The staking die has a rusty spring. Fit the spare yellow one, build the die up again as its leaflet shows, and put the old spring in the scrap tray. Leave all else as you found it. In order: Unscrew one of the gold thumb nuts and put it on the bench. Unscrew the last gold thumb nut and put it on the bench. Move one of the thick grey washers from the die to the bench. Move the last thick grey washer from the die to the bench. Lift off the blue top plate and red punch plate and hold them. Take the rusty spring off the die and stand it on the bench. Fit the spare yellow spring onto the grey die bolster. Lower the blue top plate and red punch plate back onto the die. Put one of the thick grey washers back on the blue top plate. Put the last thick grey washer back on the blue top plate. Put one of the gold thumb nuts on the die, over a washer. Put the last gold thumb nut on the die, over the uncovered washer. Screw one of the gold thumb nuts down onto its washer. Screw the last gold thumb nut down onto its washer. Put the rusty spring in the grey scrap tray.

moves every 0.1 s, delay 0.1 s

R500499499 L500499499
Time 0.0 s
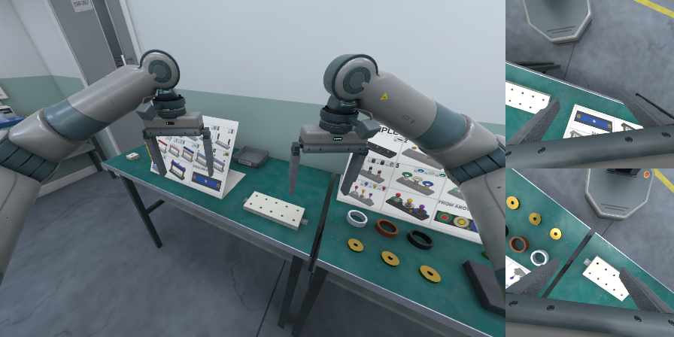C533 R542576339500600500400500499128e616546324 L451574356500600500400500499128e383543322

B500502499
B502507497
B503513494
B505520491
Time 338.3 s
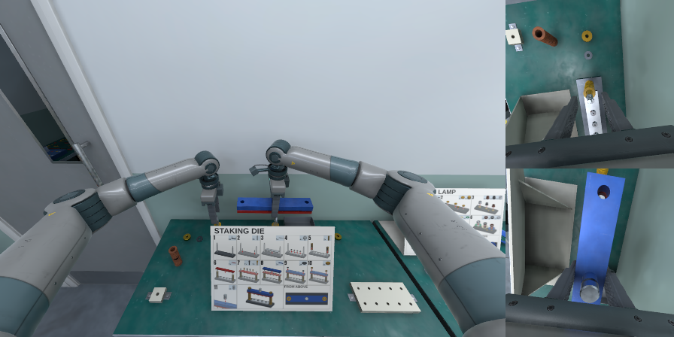C533 R525636378500600500501500600050e597574333 L463645378500600500499500600052e397582324

R492494498 L467476497500500500495
R485494498 L458484497
R480494498 L458488498
R475494498 L466491498
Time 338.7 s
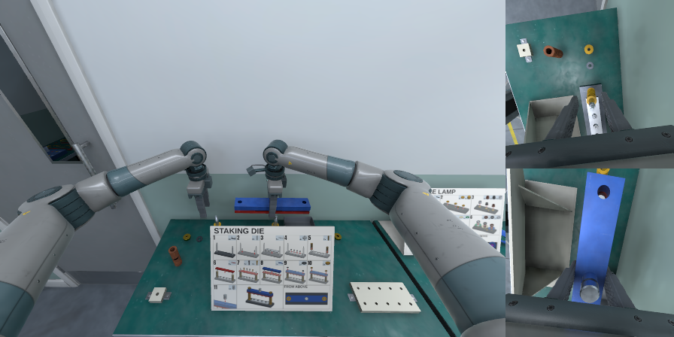C533 R521636378500600500501500600050e595574333 L452637378500600500500500600048e389577322

R471494498 L477493498
R468494498 L488495498
R467494499 L495497498500500500503
R467494498
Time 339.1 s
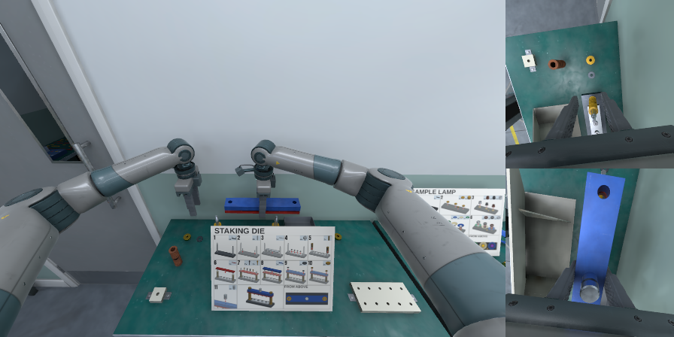C533 R509636378500600499501501600050e584574336 L444635378500600500500500600051e383576318

R468496498 L500499498500500500495
R472498497
R477502498 L501498498
R484505498
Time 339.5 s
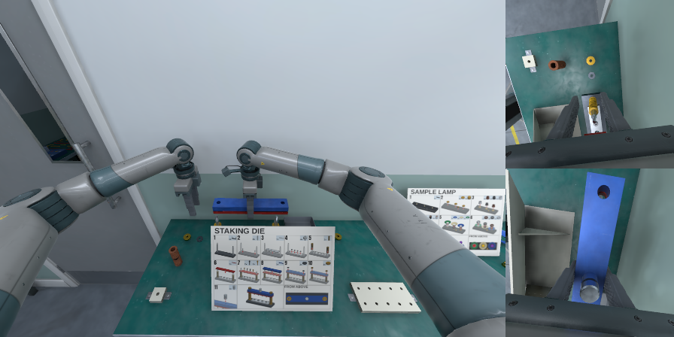C533 R499638377501600499501501600050e574574338 L444635378500600500500500600046e383576318

R489508498
R495509499
R499510499
R501507499
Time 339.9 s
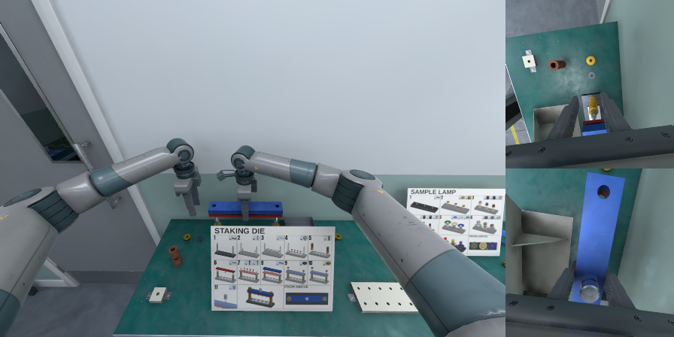C533 R496643378500600500501500600050e571577337 L444635378500600500500500600046e383576318

R501504498
hold
hold
hold
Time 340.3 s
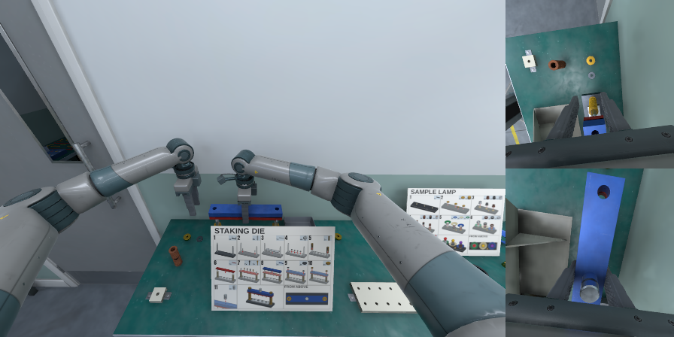C533 R496646378500600500501500600050e571578337 L444635378500600500500500600046e383576318

hold
hold
L502499499
R502493499
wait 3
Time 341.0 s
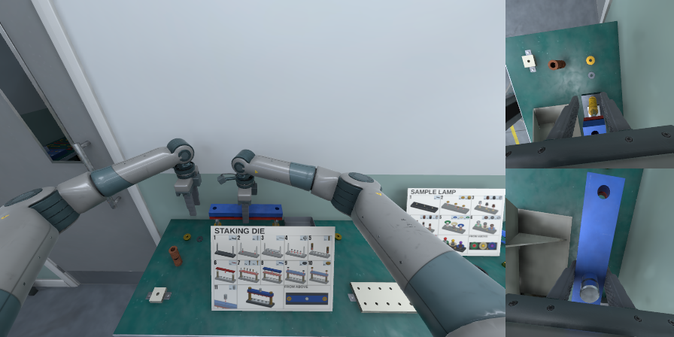C533 R496645378500600500501500600050e571578337 L444635378500600500500500600046e384576318

R501494498
R502496497
R502498497
R502500497
R502501498
R501501498
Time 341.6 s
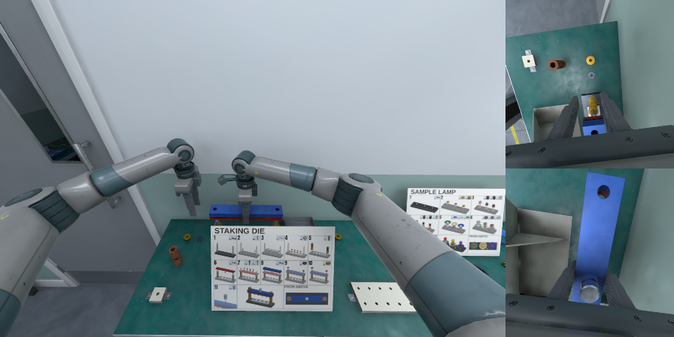C533 R496646377500600500501500600050e572579337 L444635378500600500500500600046e384576318

R501501499
R500500498
R501500498
R501501498
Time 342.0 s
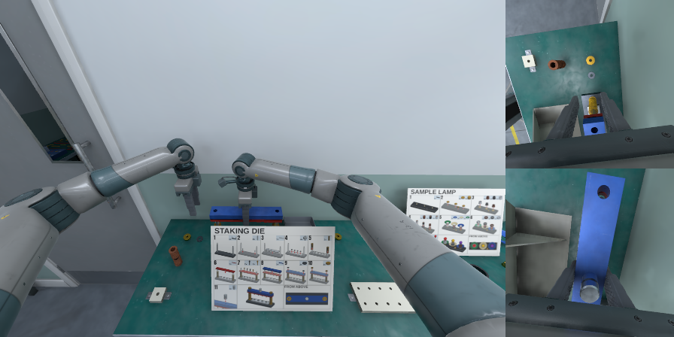C533 R496649378500600500501500600050e571580337 L444635378500600500500500600046e384576318

R501501498
R501501498
R500500499
R501500499
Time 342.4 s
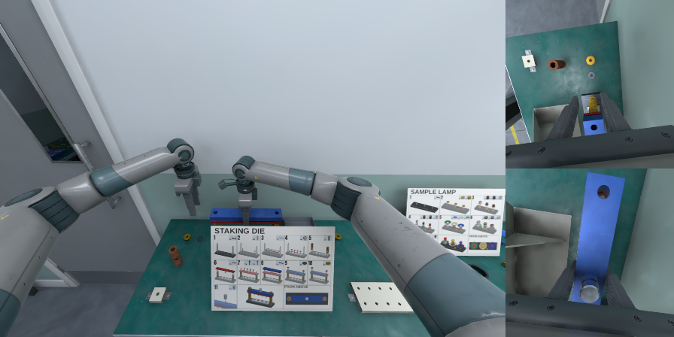C533 R496652377500600500501500600050e571582336 L444635378500600500500500600046e384576318

R501500499
R501501498
R501501498
R500502498
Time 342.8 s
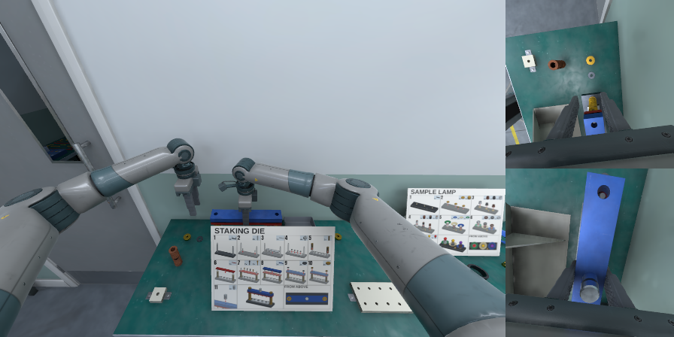C533 R496654378500600500501500600050e571583336 L444635378500600500500500600046e384576318

R500501498
R500501498 L501498498
R500500498
R500501498
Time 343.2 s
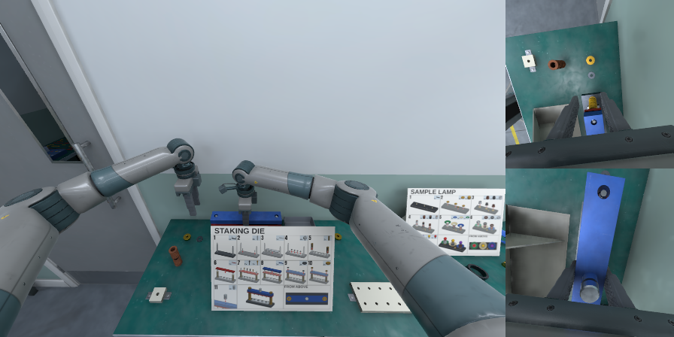C533 R496657377500600500501500600050e571584336 L444635378500600500500500600046e384576318

R501501498
R500501498 L501498498
R500501498
R501501498
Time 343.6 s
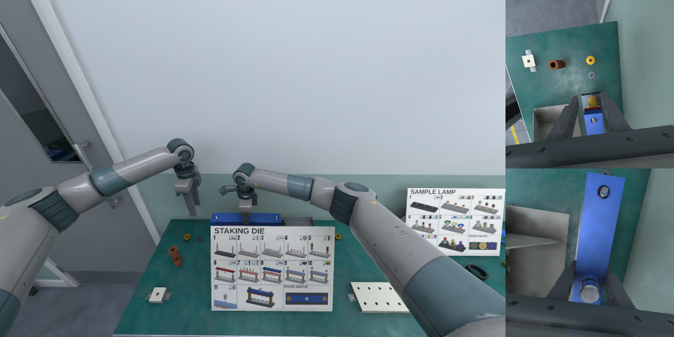C533 R496659378500600500501500600050e570586335 L444635378500600500500500600046e383576318

R501500498
R501500498
R501499498
R501500498
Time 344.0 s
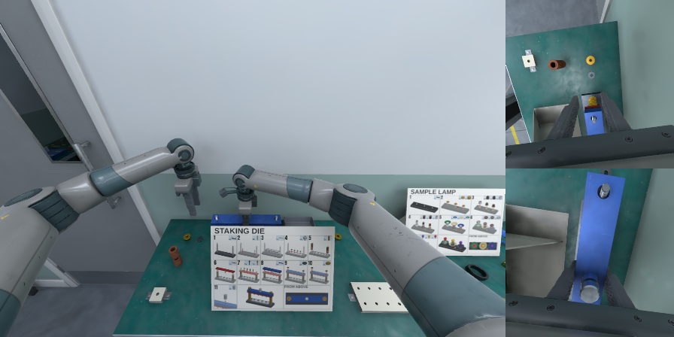C533 R496661377500600500501500600050e570586335 L444635378500600500500500600046e383576318

hold
R501501498
hold
hold
R501501498500500500509
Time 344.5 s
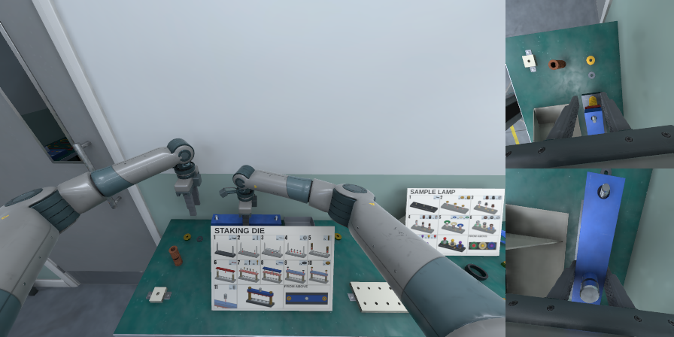C533 R494663376500600500500500600050e568589334 L442637375500600500498500600046e382578315

hold
hold
R501502498
R501498498
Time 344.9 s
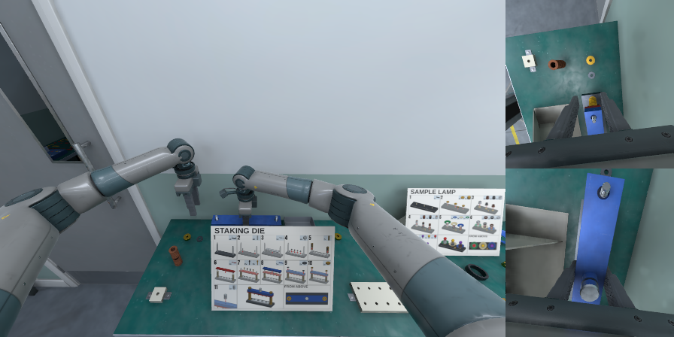C533 R496662378500600500501500600050e570587335 L444635378500600500500500600046e384576318

hold
hold
R501494499
hold
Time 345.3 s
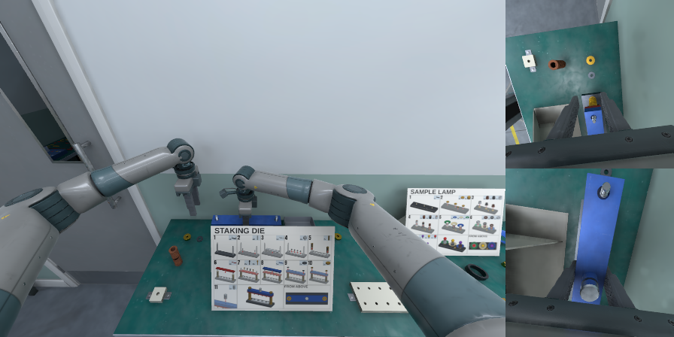C533 R494664375500600500500500600050e568589334 L442637375500600500498500600046e382578315

R501495499
hold
hold
R501497499500500500520
R501502499
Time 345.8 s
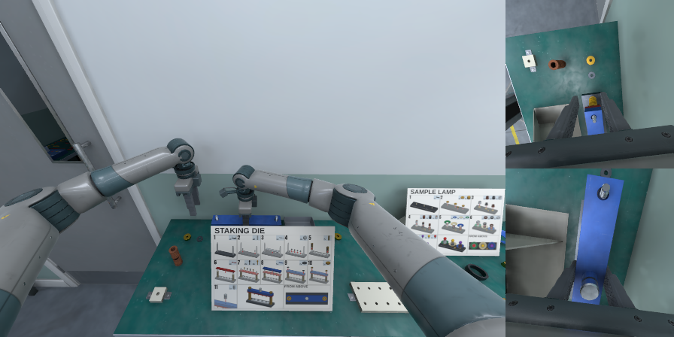C533 R494663375500600500500500600050e568588334 L442637375500600500498500600046e382578315

hold
hold
hold
hold
